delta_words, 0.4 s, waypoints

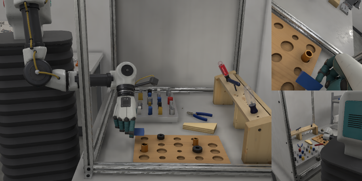R -18 497 988, 5 100 0, -4 0 -100, 10, tips 17 26 106, 19 59 108, 6 45 65, -10 42 57, -22 41 52. Base. Camera 1315, 0 32 95, 100 1 0

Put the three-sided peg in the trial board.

R right 1 up 35 near 3 tipnear 2 ccw 2 tipleft 4 close 10t500502498i500496497m500500500r500500500l500500500 B500500500
